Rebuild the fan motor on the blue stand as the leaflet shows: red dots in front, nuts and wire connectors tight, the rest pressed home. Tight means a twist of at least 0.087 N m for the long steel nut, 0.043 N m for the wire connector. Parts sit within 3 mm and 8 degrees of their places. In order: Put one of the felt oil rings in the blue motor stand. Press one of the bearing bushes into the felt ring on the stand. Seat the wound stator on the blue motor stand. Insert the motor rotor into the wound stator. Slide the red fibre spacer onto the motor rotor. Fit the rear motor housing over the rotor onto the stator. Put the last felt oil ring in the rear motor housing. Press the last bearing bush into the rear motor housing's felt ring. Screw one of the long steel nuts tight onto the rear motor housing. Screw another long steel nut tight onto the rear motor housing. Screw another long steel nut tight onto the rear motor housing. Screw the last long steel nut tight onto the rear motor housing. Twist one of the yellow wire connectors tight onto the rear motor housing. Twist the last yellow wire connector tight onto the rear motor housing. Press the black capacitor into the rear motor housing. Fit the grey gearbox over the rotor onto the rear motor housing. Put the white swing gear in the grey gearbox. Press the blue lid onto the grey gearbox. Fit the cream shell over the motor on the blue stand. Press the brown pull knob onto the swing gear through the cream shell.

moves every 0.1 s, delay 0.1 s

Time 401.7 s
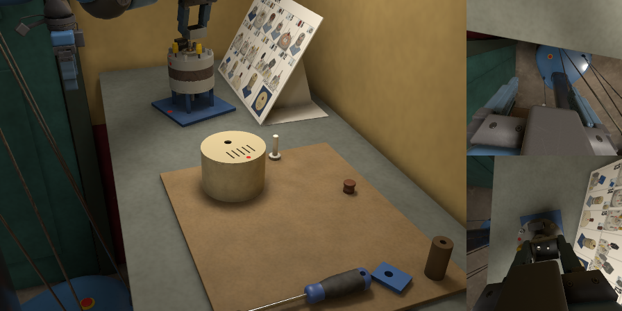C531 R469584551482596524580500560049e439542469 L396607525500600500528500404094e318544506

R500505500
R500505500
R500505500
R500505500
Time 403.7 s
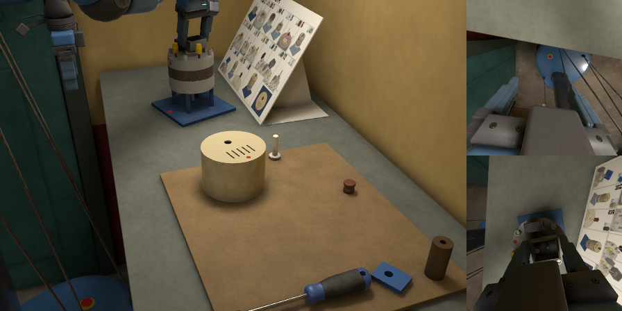C531 R470591550482596524580500560057e438543468 L396607524500600500528500404094e318544506

hold
hold
R500491500
R503483497499503501470
R511478485497511501500
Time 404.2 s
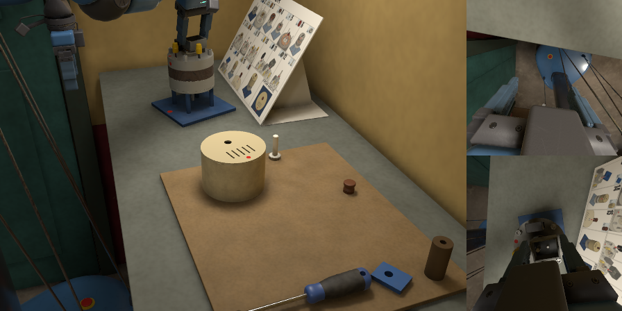C531 R470588550482596524580500559057e438542469 L396607525500600500528500404094e318544506

R520479471495520501500
R528490459493527502500
R533502452492533503500
R534512450492535503500
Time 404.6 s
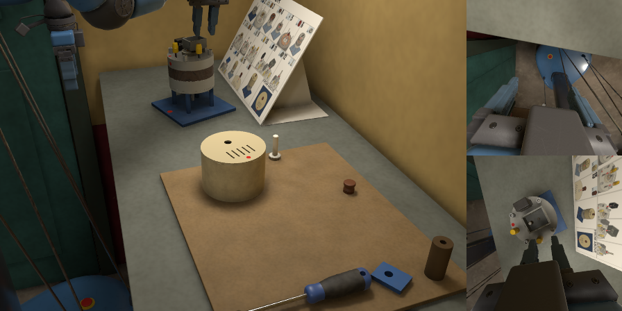C531 R480582537488597521596506529027e440545464 L396607525500600500528500404094e318544506

R534518450492536502500
R534522450492536502500
R533523450493535502500
R533525449493534501500
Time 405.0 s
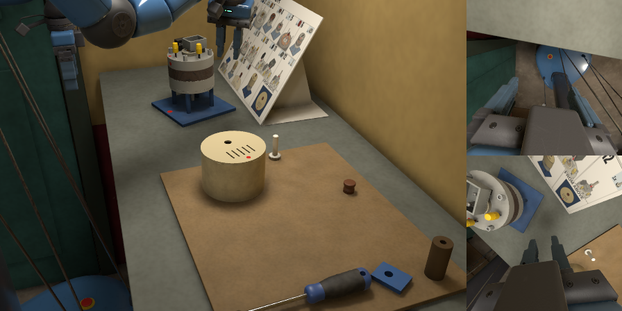C531 R495590514494599515596510474027e442550453 L396607524500600500528500404094e318544506

R533527449493534500500
R530528450493534500500
R528528452494533500500
R527530454494531500500
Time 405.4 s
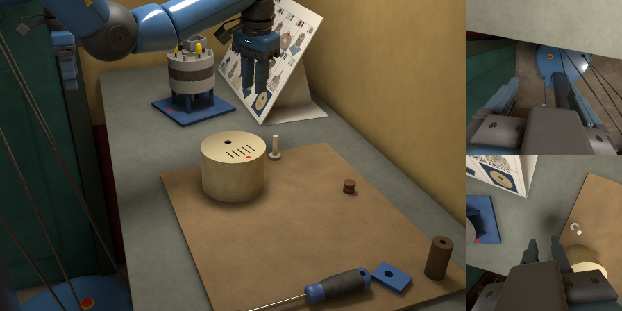C531 R509602492498600506569506428027e445553444 L396607524500600500528500404094e318544506

R523530459495528500500
R516524471497520500500
R509517484498511499500
R504508494
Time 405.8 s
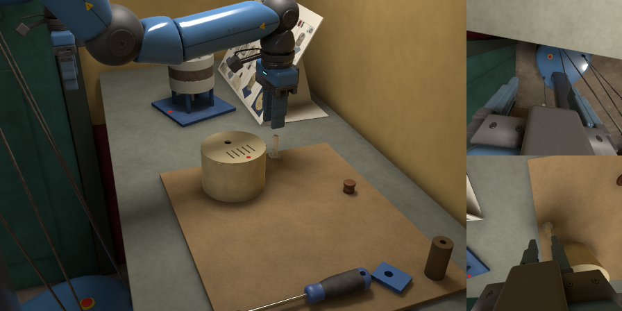C531 R518614477499600501539501408027e448553439 L396607524500600500528500404094e318544506

hold
R500499500500500500500
hold
R500501500
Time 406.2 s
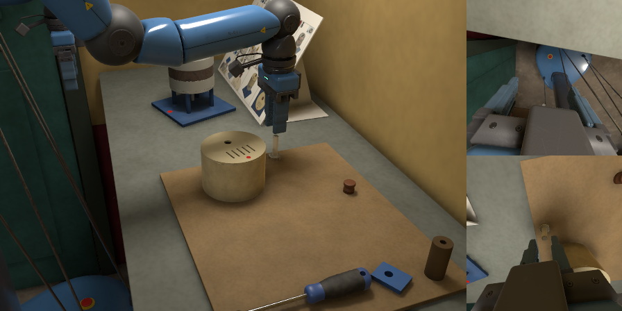C531 R519615476500600500537500407027e448553439 L396607525500600500528500404094e318544506

R500507500
R500513500
R500516500
R500517500
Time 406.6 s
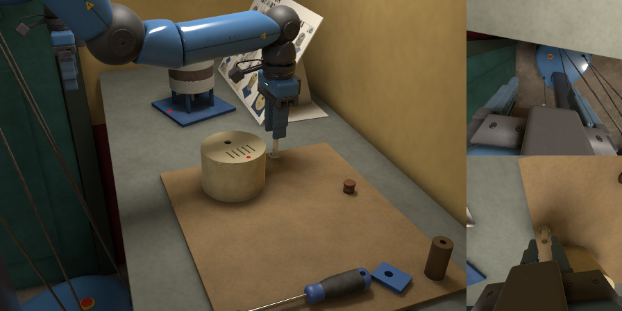C531 R519619476500600500537500407027e449553439 L396607524500600500528500404094e318544506

R500516500
R500514500500500500480
R500508500
R499503500
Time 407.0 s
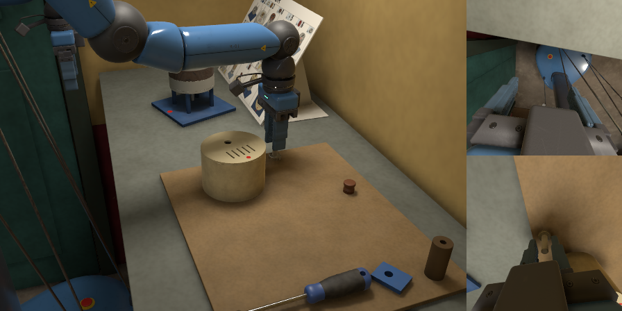C531 R519625476499600500537500407027e450552439 L396607524500600500528500404094e318544506

hold
hold
hold
R500500499500500500495
hold
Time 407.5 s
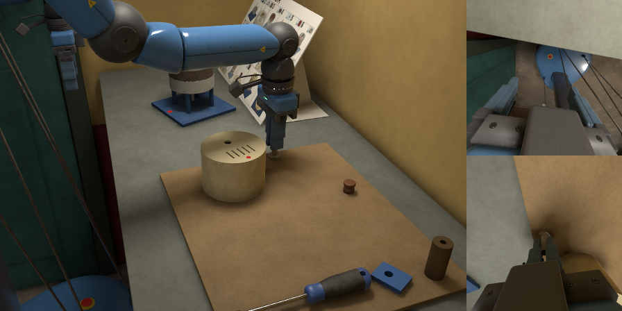C531 R519626476500600500537500407011e450552439 L396607524500600500528500404094e318544506

R500500500
hold
hold
R499491502
R496481507500498500500
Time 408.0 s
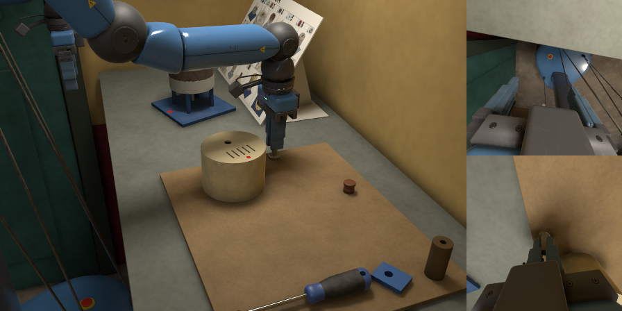C531 R519626476500600500537500407011e450552439 L396607524500600500528500404094e318544506

R489470520500494500500
R481462533500490500500
R477459541499488500500
R475460545499487500500
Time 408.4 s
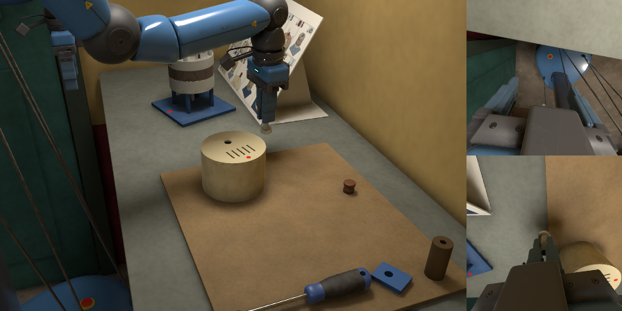C531 R513612486500600500547500412011e446553441 L396607524500600500528500404094e318544506

R474460548500486501500
R473460548500486501500
R472462547500486501500
R470465547500486501500
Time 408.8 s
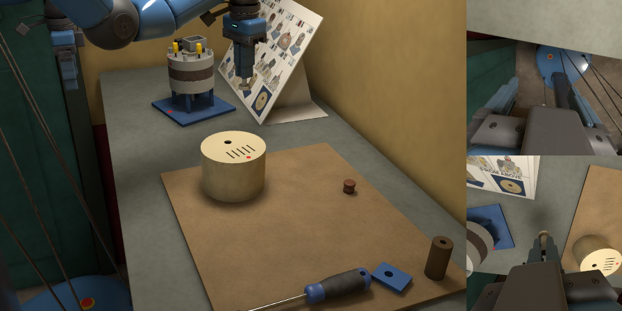C531 R501594507500600499564499423011e444550451 L396607525500600500528500404094e318544506

R469467548501485500500
R469468549501485500500
R468470549500485501500
R467474549500485501500
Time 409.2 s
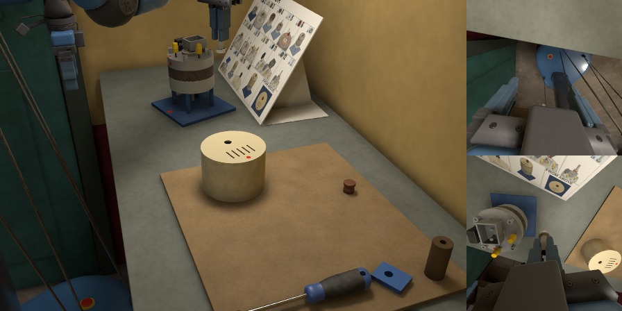C531 R487580528500600500580500440011e442544464 L396607524500600500528500404094e318544506

R468483548500485500500
R472493543501487500500
R481505528501491500500
R491513513
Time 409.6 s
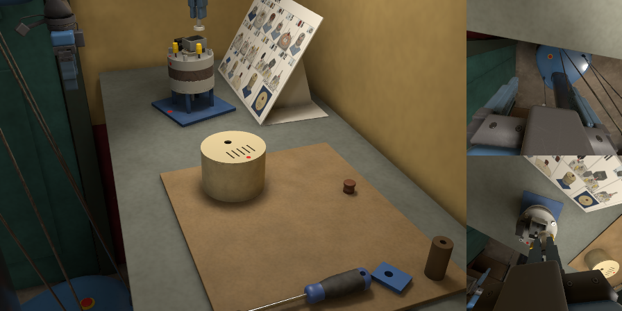C531 R473574548500600499591500458011e438534478 L396607525500600500528500404094e318544506

R498510504501499500500
R500504500
hold
hold
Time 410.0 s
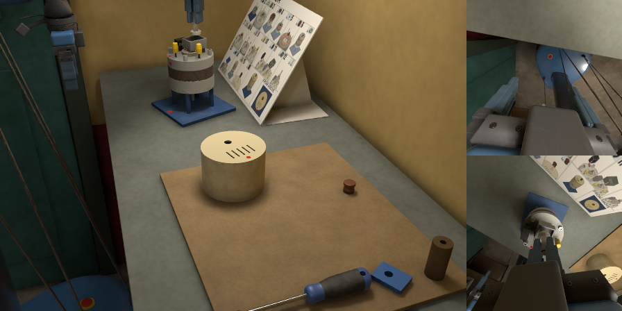C531 R472578549500600500592500460011e437533479 L396607524500600500528500404094e318544506

hold
R500502500
R500504499
R500505499
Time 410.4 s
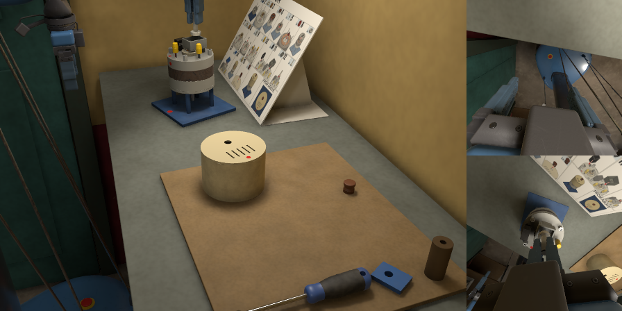C531 R472578550500600500592500460011e437533479 L396607525500600500528500404094e318544506

R500505499
R500505499
R500505499
R500505499
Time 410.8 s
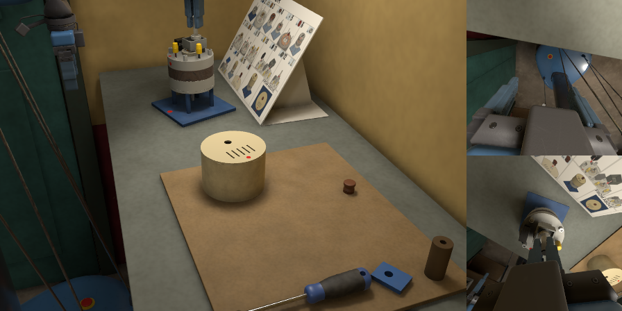C531 R472581549500600500592500460011e437534478 L396607524500600500528500404094e318544506

R499505500
R500506500
R500506500
R500505500
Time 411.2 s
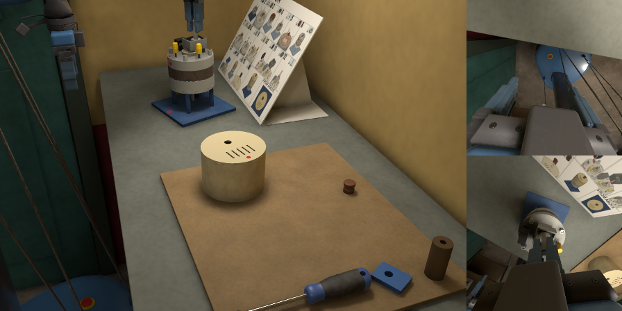C531 R472583549500600500592500460011e437535478 L396607525500600500528500404094e318544506

R500505500
hold
R500500500
hold
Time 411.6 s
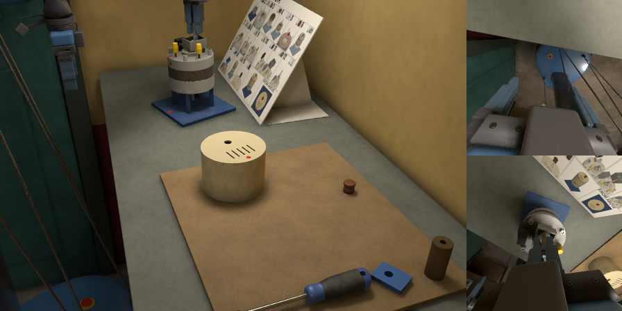C531 R472584549500600500592500460011e437535478 L396607524500600500528500404094e318544506

hold
hold
hold
hold
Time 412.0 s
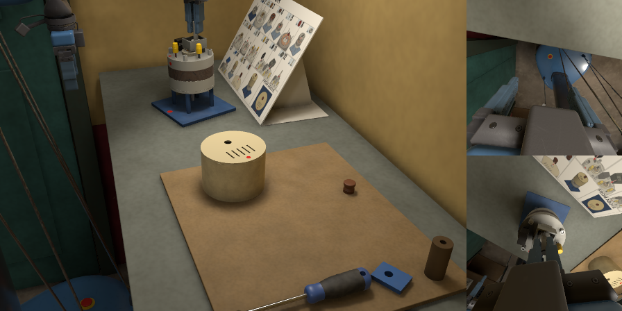C531 R472584549500600500592500460011e437535478 L396607524500600500528500404094e318544506

R500499500
R500498500
R500498500
R500498500
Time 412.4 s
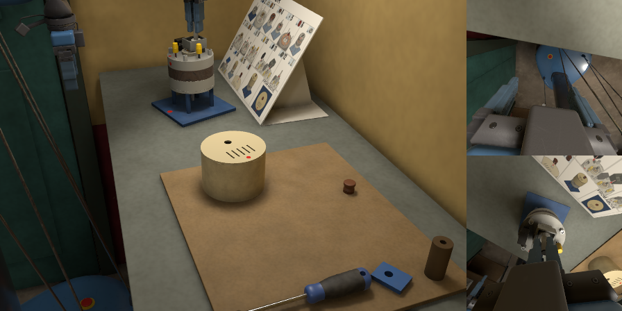C531 R472583549500600500592500460011e437535478 L396607525500600500528500404094e318544506

R500500500
R500503500
R500505500
R500506500
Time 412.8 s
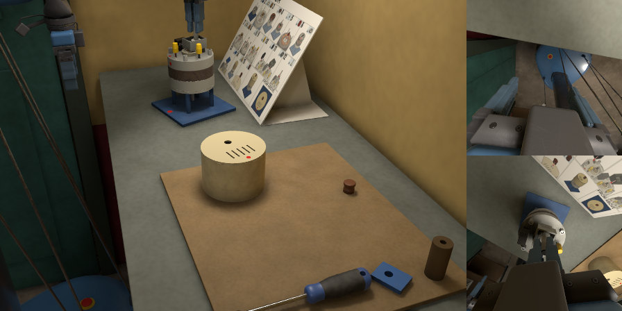C531 R472583549500600500592500460011e437535478 L396607524500600500528500404094e318544506

R500508500
R500500500
hold
hold
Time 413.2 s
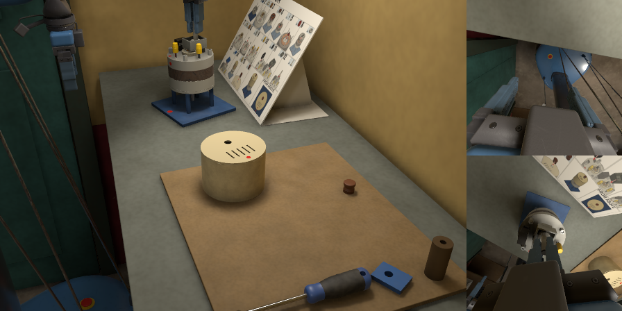C531 R472583549500600500592500460011e437535478 L396607524500600500528500404094e318544506

hold
hold
hold
R500499500
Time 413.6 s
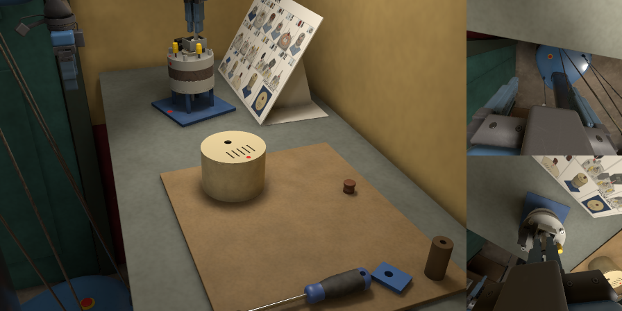C531 R472583549500600500592500460011e437534478 L396607524500600500528500404094e318544506

R500497500
hold
R500499499501500499500
R500500499
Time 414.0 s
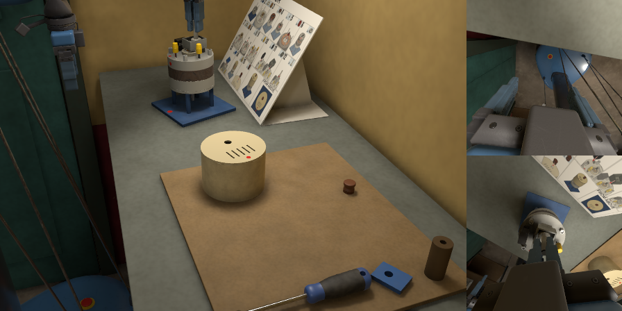C531 R472583549500600500592500460011e437535478 L396607525500600500528500404094e318544506

R500503499
R500505500
R500506500
R500506500
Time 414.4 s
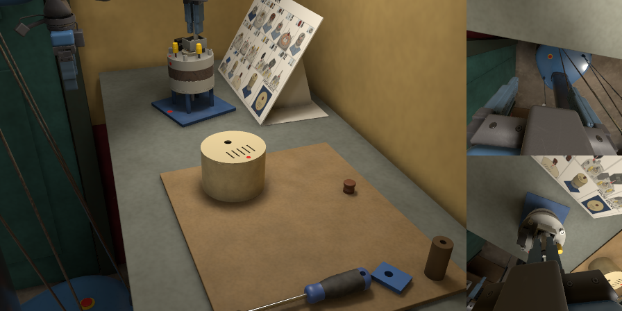C531 R472584549501600501592500460011e436535477 L396607524500600500528500404094e318544506

R500504500
R500503500
hold
hold
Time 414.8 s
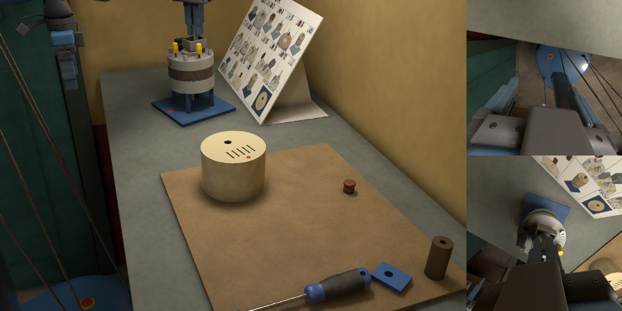C531 R472585549501600501592500460011e436536477 L396607524500600500528500404094e318544506

R500501500500500500514
R500500500500500500509
hold
hold
hold
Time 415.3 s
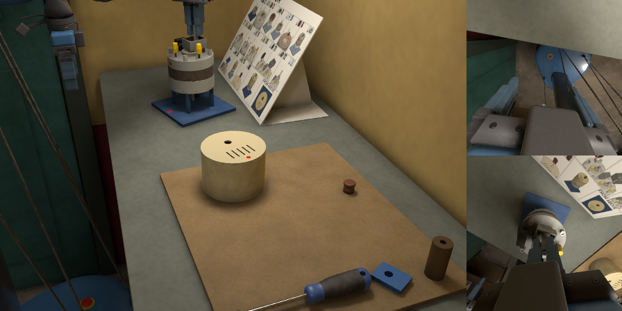C531 R472585549501600501592500460012e436536477 L396607525500600500528500404094e318544506

hold
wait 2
R500491500
R502481499500500500540
R513473491500500501540
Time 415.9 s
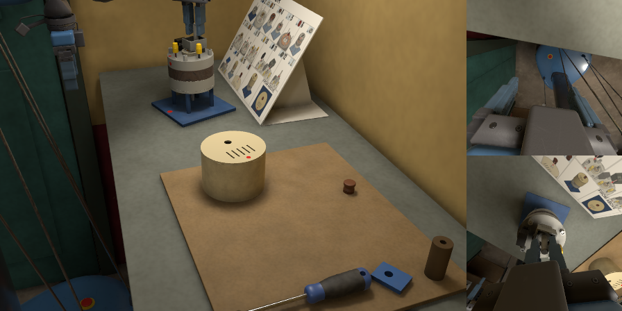C531 R472584549501600501592500460020e436536477 L396607525500600500528500404094e318544506

R526472481500501501540
R539478471501503501540
R548486463501503501532
R550493460500503500500
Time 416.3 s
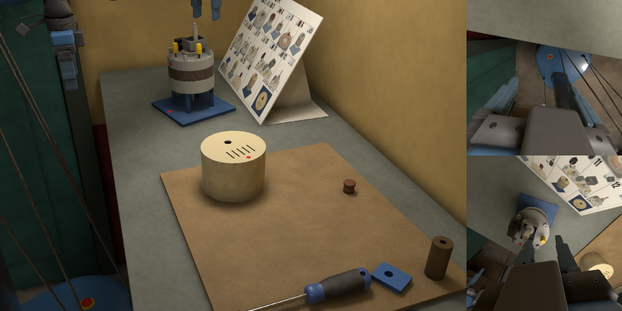C531 R483572542500600502591501458048e442535475 L396607525500600500528500404094e318544506

R549497459501503500500
R547500457501503500500
R545503455501503500500
R542505453501503500500
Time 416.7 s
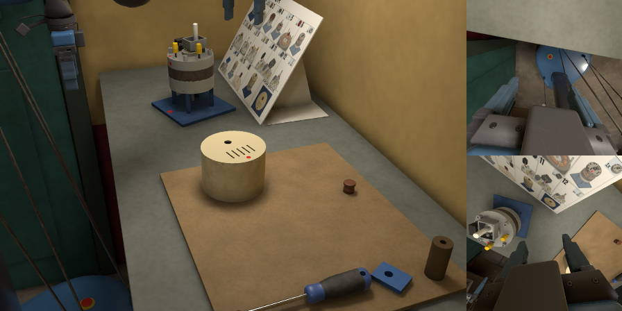C531 R505571523499600504589502454066e453536466 L396607524500600500528500404094e318544506

R541505452501503500500
R540506450501503499500
R539507448501504499500
R535508446501504499500
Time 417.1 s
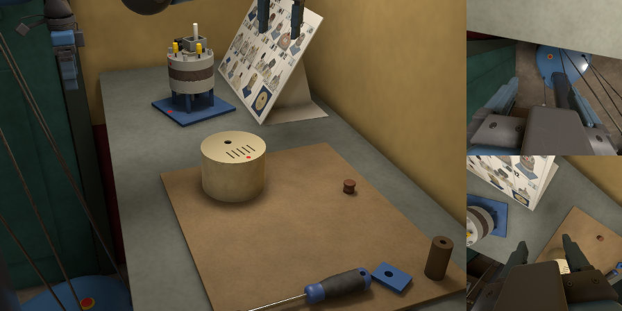C531 R524573502499600506587503450066e461537455 L396607524500600500528500404094e318544506

R533508445501503499500
R532508445501503499500
R531508443501503499500
R526509442501503499500
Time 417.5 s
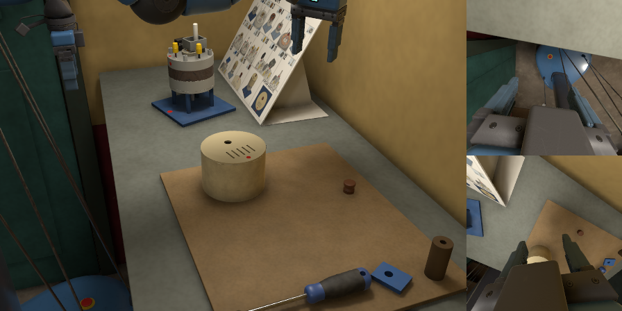C531 R539577478501600508584504445066e467537443 L396607524500600500528500404094e318544506

R522509440501504499500
R520510440501504498500
R519510441500503498500
R517509440500503498500
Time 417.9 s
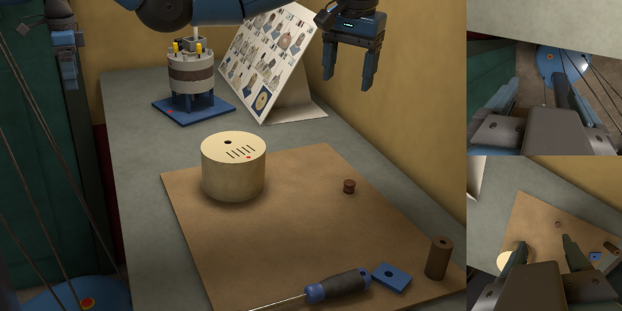C531 R550581452503599510581504441066e472537430 L396607524500600500528500404094e318544506

R515509438501504498500
R512510437501504498500
R510511436500503498500
R508513437500503498500
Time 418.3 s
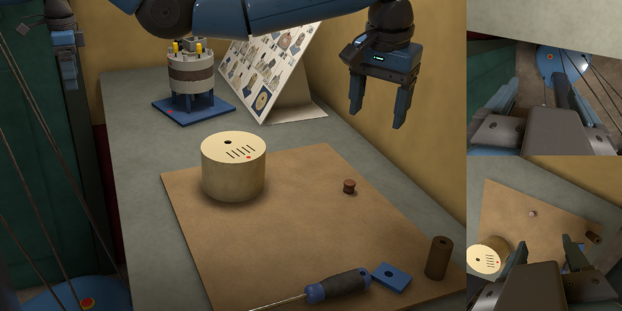C531 R557586424505599511578503437066e474535417 L396607524500600500528500404094e318544506

R506515439500504498500
R503516440500504498500
R501516444500503498500
R500514460499502499500
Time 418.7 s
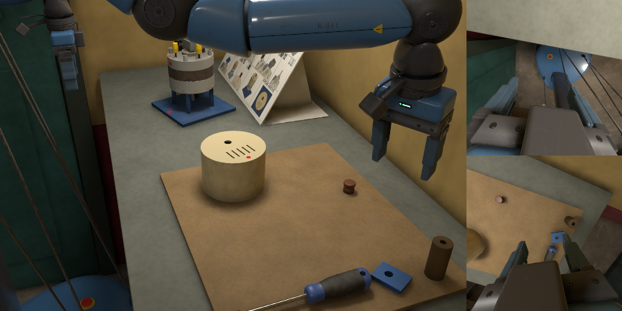C531 R560593397508599511574501433066e476532404 L396607524500600500528500404094e318544506

R499511477
R499505490499501499500
R499501498
R499500501500500500500
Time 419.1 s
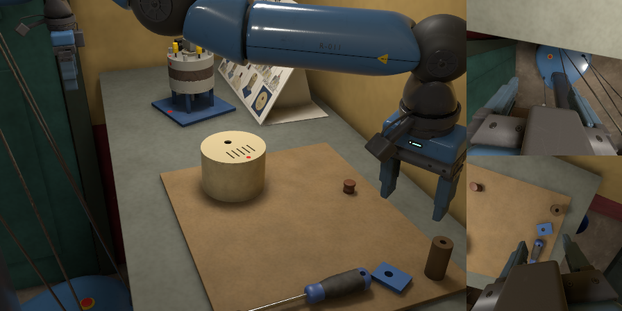C531 R560597384510599511573500431066e477529398 L396607524500600500528500404094e318544506

hold
hold
hold
R500504500e500503500 L500504500e500504500
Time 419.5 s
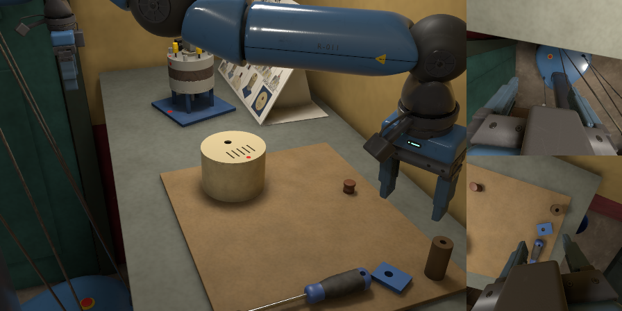C531 R560597384510599511573500431066e477529398 L396607525500600500528500404094e318544506

R500511501e500510500 L500511500e500511500
R500517501e500517500 L500517500e500517500
R501523500e501519500 L500522500e500520500
R501526500e501519500 L500526500e500521500
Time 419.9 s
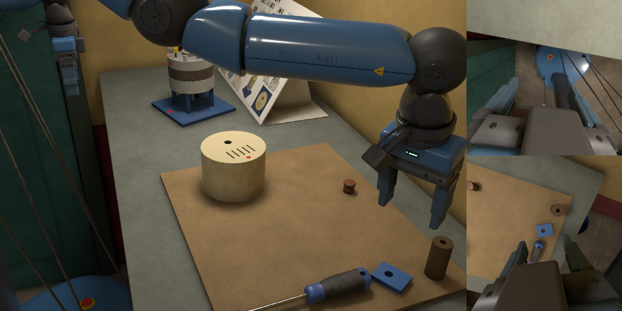C531 R560601384510599511573500431066e477533398 L396611524500600500528500404094e318548506

R500522500e500520500 L500523500e500521500
R499520500e500521500 L500520500e500520500
R499519500e500521500 L500519500e500520500
R500520500e500520500 L500519500e500520500
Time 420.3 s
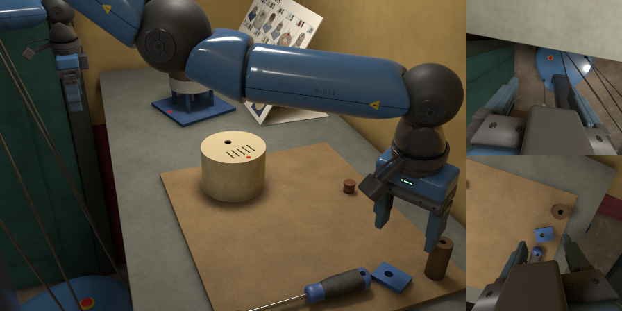C531 R560612384510599511573500431066e478542398 L396621524500600500528500404094e318558506

R500519500e500520500 L500519500e500520500
R500518500e500520500 L500519500e500520500
R500518500e499521500 L500518500e500520500
R500515500e499522500 L499514500e499520499
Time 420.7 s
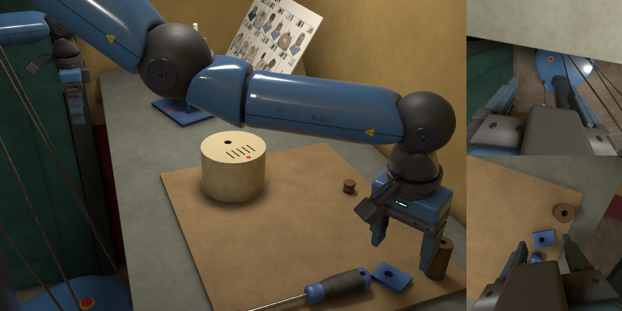C531 R560621384510599511573500431066e478551398 L396631524500600500528500404094e318567506

R500508500e499515500 L499508500e499513499
hold
L500500500
hold
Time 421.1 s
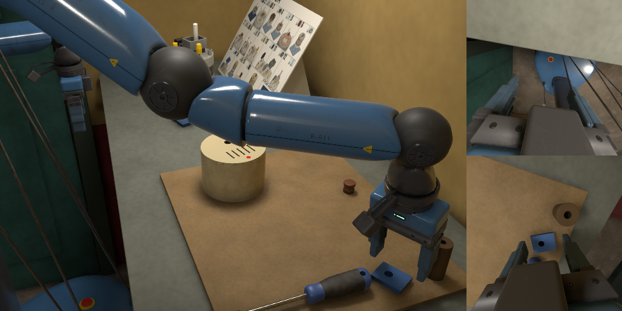C531 R560625384510599511573500431066e477557398 L396635524500600500528500404094e318572506

hold
R497509500
R495517500
R496516499
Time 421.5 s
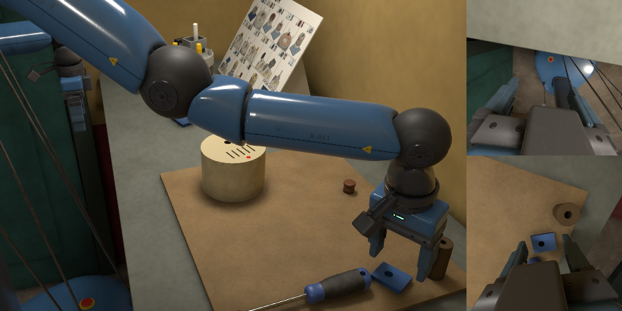C531 R560626384510599511573500431066e477557398 L396635524500600500528500404094e318572506

R499510499500501499473
R500505500
hold
R501500500
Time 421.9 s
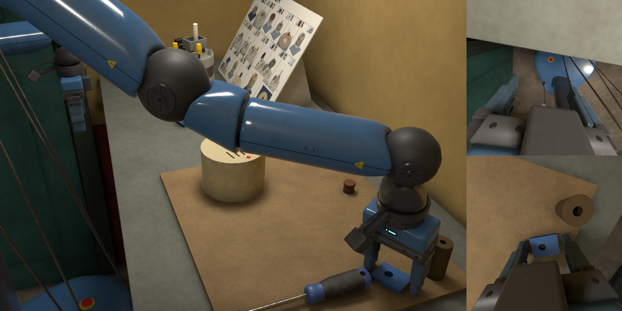C531 R559632384510599511572500431066e477558398 L396635524500600500528500404094e318572506

hold
hold
hold
hold
R500498500 L500498500
